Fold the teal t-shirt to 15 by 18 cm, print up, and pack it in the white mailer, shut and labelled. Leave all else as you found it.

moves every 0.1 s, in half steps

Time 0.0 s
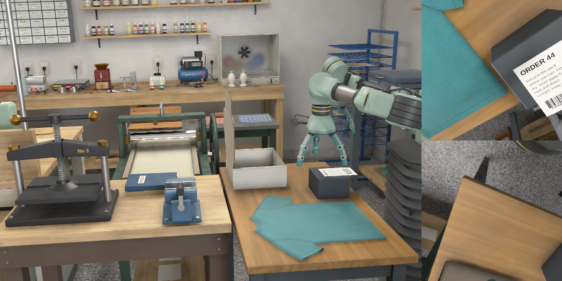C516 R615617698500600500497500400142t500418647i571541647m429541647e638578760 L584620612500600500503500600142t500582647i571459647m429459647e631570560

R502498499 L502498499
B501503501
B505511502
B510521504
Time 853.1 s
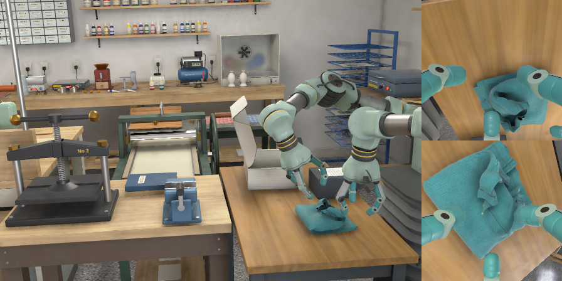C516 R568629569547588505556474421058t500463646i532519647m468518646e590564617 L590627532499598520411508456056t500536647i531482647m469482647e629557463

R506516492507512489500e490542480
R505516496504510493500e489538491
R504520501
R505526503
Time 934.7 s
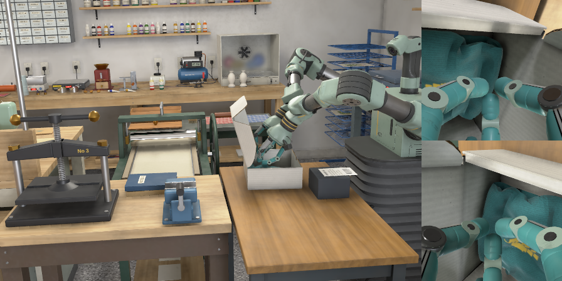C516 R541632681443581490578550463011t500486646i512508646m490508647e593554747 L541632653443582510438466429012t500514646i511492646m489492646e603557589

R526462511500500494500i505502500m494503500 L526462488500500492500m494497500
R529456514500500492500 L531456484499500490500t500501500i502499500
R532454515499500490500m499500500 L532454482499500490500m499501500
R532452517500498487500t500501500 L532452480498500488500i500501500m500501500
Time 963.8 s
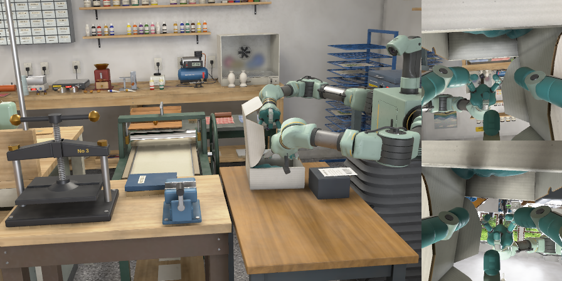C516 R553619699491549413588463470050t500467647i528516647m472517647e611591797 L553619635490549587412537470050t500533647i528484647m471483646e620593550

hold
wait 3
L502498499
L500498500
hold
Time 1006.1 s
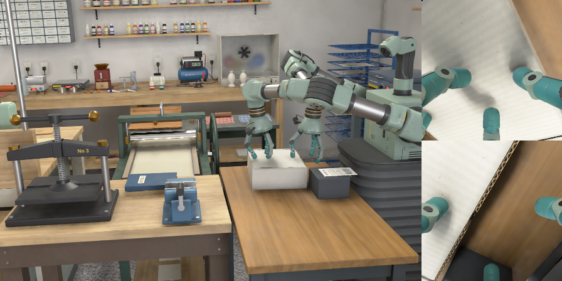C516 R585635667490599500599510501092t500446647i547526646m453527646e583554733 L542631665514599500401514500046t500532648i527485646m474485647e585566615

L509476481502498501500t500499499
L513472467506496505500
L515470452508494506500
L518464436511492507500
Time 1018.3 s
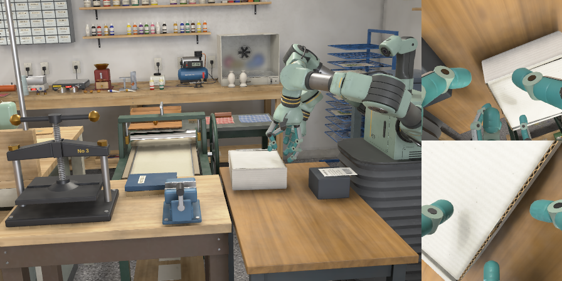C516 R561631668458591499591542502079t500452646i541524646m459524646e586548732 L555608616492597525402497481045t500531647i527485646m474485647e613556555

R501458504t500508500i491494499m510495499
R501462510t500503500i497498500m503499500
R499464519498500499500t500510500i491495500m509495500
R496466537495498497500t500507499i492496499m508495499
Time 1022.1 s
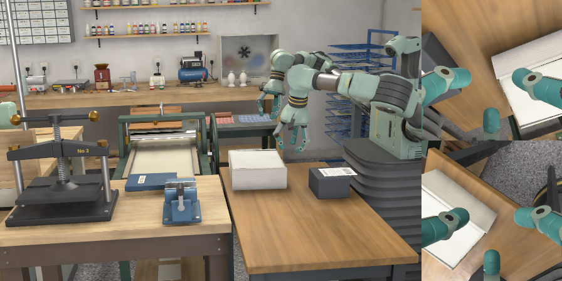C516 R559608727477594473597525504049t500467647i529516647m472516647e625561791 L564609617492597525402497481045t500531647i527485646m474485647e623556556

B439500499
B437500499
B438500500
B445500500
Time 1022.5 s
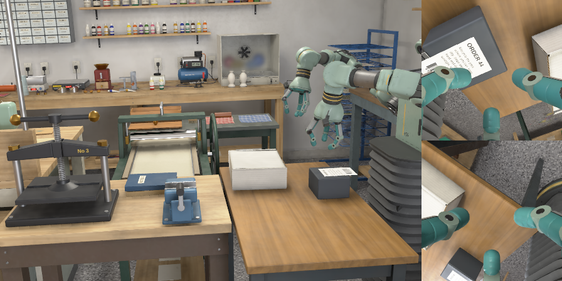C516 R586607730476593473597526504049t500467647i529516647m472516647e650561793 L591608620492597525402496481045t500531647i527485646m474485647e648556558

B455500500
R498500499 B468500499
B482500500
hold
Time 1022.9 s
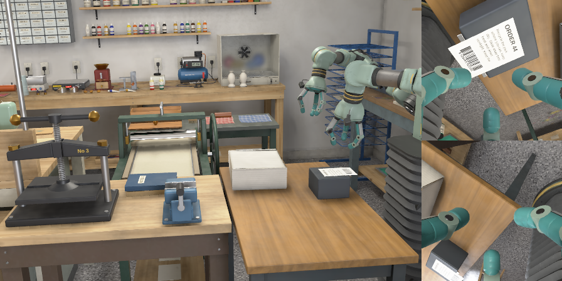C516 R600607731476593473597526504049t500467647i529516647m472516647e664561794 L605608621492597525402496481045t500531647i527485646m474485647e661557560

B499500500
B499500499
B497500500
B496500500
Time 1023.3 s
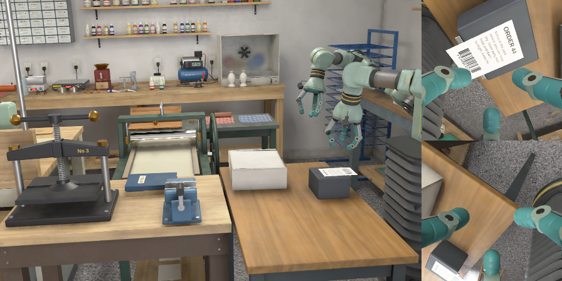C516 R599608731477594473597525504049t500467647i529516647m472516647e665561794 L604609621492597525402497481045t500531647i527485646m474485647e662556560

B495500500
B494500500
B493500500
B493500500
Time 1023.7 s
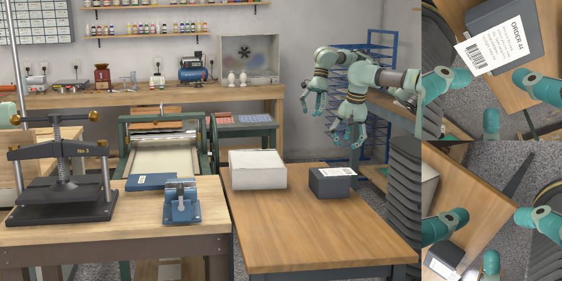C516 R603607731477593473597525504049t500467647i529516647m472516647e668561794 L607608621492597525402496481045t500531647i527485646m474485647e665556560

B493500500
B492500500
B490500500
B490500500
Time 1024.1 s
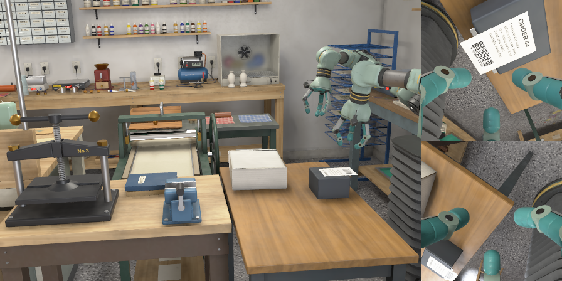C516 R606607731477594473597525504049t500467647i529516647m472516647e671561795 L611609621492597525402497482045t500531647i527485646m474485647e668556560

B489500500
B489500500
B489500500
B489500500
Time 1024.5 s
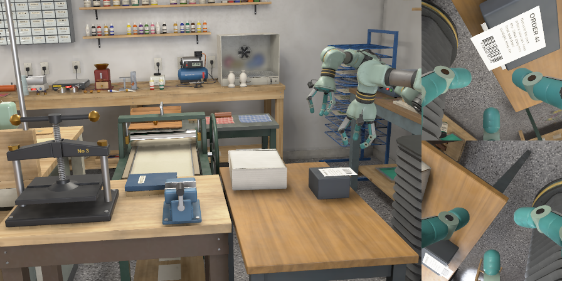C516 R611607732477593473597525504049t500467647i529516647m472516647e676561795 L615608622492597525402496482045t500531647i527485646m474485647e673556560

B489500500
B489500500
B489500500
B488500499
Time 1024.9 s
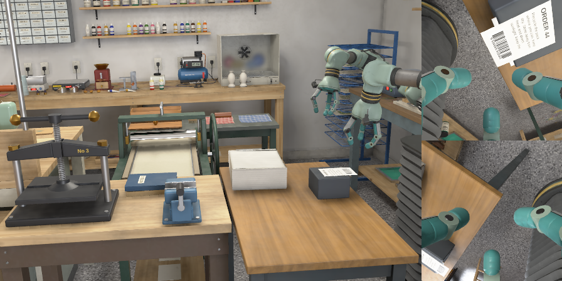C516 R615607732477594473597525504049t500467647i529516647m472516647e680561795 L620608622492597525402497482045t500531647i527485646m474485647e677556561

B489500499
B489500500
B490500500
B490500500
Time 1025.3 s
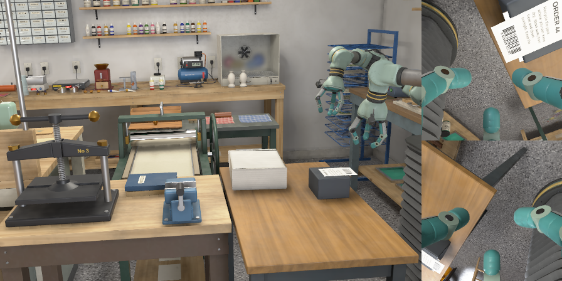C516 R620607732477593473597525504049t500467647i529516647m472516647e685561796 L624608623492597525402496482045t500531647i527485646m474485647e682556561

B491500500
B491500500
B492500500
B493500500
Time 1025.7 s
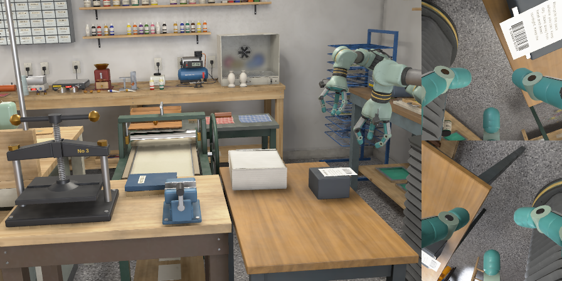C516 R623607733477593473597525504049t500467647i529516647m472516647e688561796 L628608623492597525402496482045t500531647i527485646m474485647e685556561

B494500500
B495500500
B495500500
B496500500
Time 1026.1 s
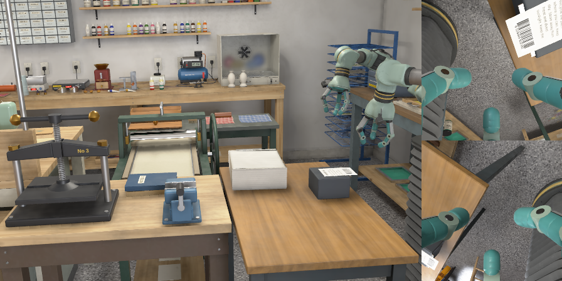C516 R625607733477593473597525504049t500467647i529516647m472516647e691561796 L630608623492597525402496482045t500531647i527485646m474485647e687556562

hold
B499500500
hold
hold
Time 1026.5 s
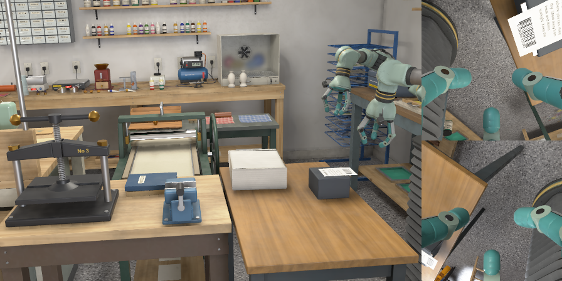C516 R626607733477594473597525504049t500467647i529516647m472516647e691561796 L631608623492597525402496482045t500531647i527485646m474485647e688556562

hold
hold
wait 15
R502488499e495490497 L502488499e497492503
R502472499e495476497 L502474499e497478503
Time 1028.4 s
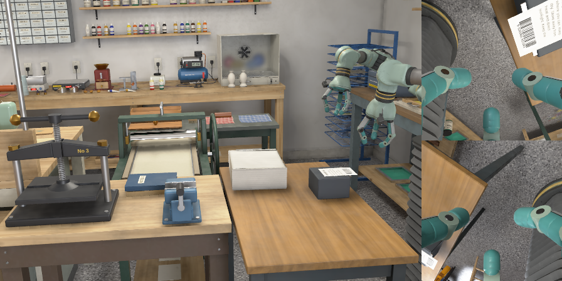C516 R626607733477594473597525504049t500467647i529516647m472516647e691561796 L631608623492597525402497482045t500531647i527485646m474485647e688556562

R502452499e495458497 L502454499e497460503
R504438499e496446495 L504440499e497448505
R504436499e496444495 L504436499e497446505
R504440499e496446495 L504440499e497448505
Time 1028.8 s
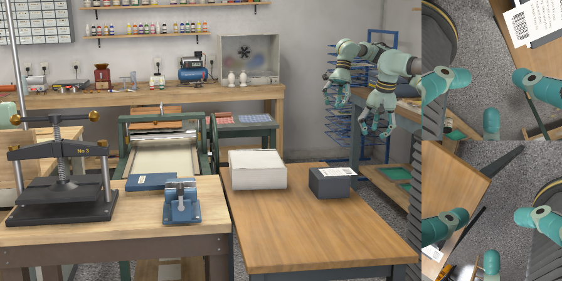C516 R626598733476593473597525504049t500467647i529516647m472516647e692553796 L631599623492597525402496482045t500531647i527485646m474485647e688548562

R502448499e495450497 L502448499e495452504
R502448499e495450497 L502448499e495452504
R502454499e493452498 L502454499e494454502
R502466499e494462500 L502466499e494464500
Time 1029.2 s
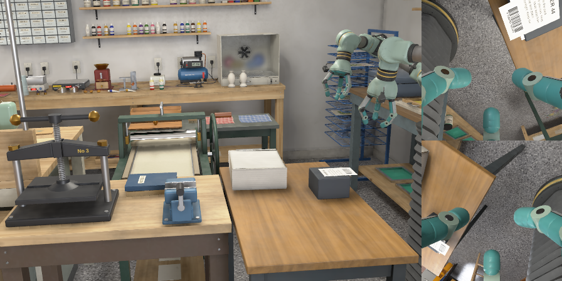C516 R626589733477594473597525504049t500467647i529516647m472516647e692544796 L631590623492597525402497482045t500531647i527485646m474485647e688539562

hold
hold
hold
hold
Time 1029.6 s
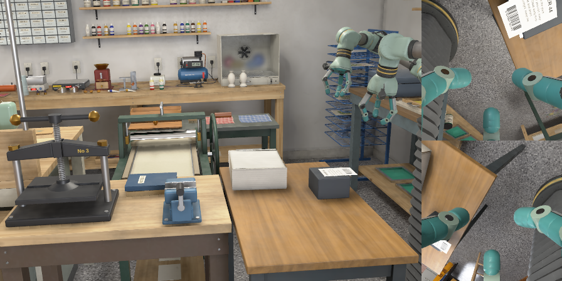C516 R626587733477594473597525504049t500467647i529516647m472516647e691542796 L631589623492597525402497482045t500531647i527485646m474485647e688537562

L504496499
hold
hold
L502500501502502501500
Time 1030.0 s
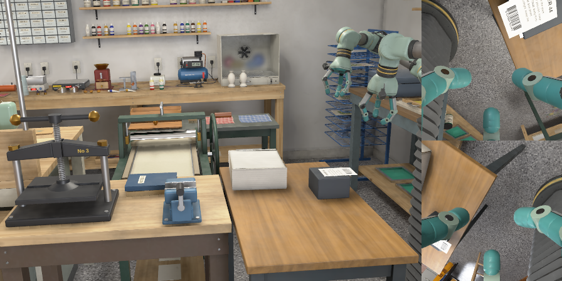C516 R626587733477593473597525504049t500467647i529516647m472516647e691542796 L631589623492597525402496482045t500531647i527485646m474485647e688537561

L502504508502506501500
L501510516507510502500
L501516525509514502500e487514504
R504498499 L501522531513520502500e484520503
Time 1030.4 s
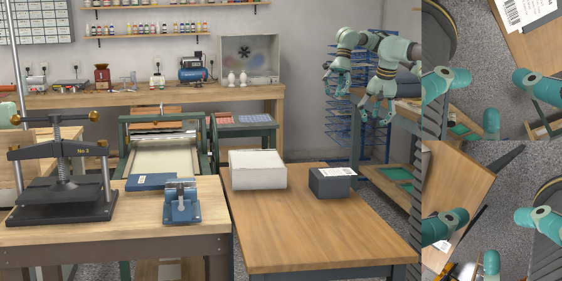C516 R626587733477593473597525504049t500467647i529516647m472516647e691542796 L631590626492596528401496486045t500531647i527485646m474485647e687539561

L503528539516524506500e484524501
L504532547521528506500e483530499
L506536555523528508500e479536500
L506538561528530508500e477542501
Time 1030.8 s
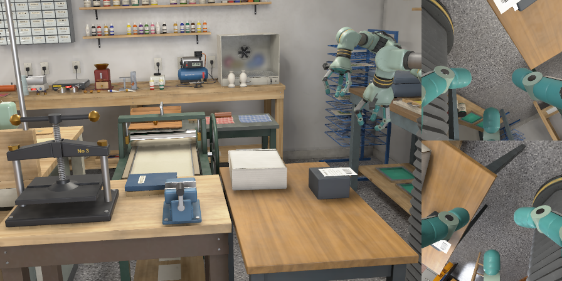C516 R626587733477593473597525504049t500467647i529516647m472516647e691542796 L631596634495592539400494501045t500531647i527485646m474485647e685543561

L510538566531532512500e477548499
L511538572536534514500e478554496
L515536577541532517500e478558496
L516534581545530518500e478564496
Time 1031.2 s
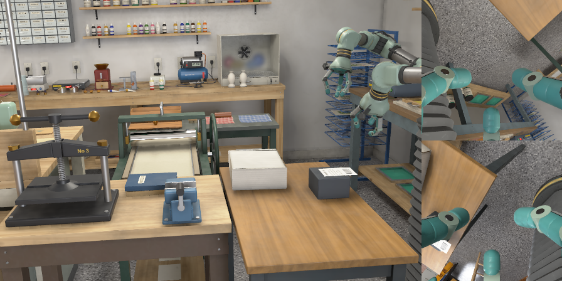C516 R626587733477593473597525504049t500467647i529516647m472516647e692542796 L632603647497582557403484519045t500531647i527485646m474485647e681551561

L517530583548526519500e478572496
L516526581548522521500e479576498
L515522579551516522500e482578497
L512518574551510524500e485582498
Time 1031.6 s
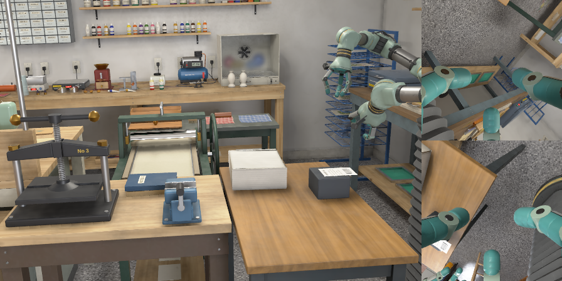C516 R626587733477593473597525504049t500467647i529516647m472516647e692542796 L634608662498563578409466525045t500531647i527485646m474485647e678562560

L508512567552504526500e492584494
L503510560550496529500e494586495
L496510549547488530500e499586496
L489508541543482531500e499586498
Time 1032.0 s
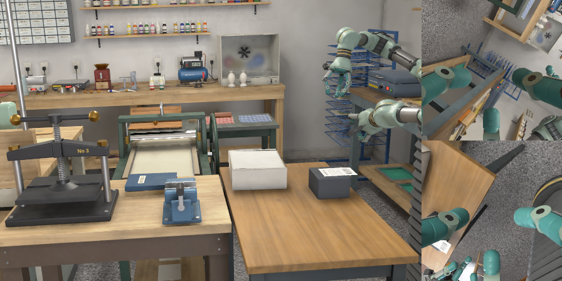C516 R626587733477593473597525504049t500467647i529516647m472516647e692542796 L634609673490537592417446512045t500531647i527485646m474485647e676576559

L484510530537474533500
L479516519531468533500
L476514509524464532500
L472514498518460532500e512584505
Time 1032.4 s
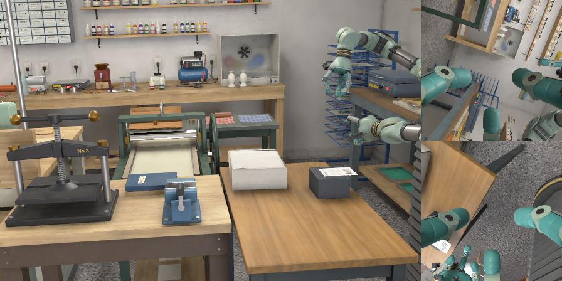C516 R626587733477593473597525504049t500467647i529516647m472516647e692542796 L629611678469515594429430488046t500531647i527485646m474485647e677590559

L472516490514456533500e514584506
L471520480507452531500e517582507
L475520472503452530500e517576509
L477518465499450530500e519572509
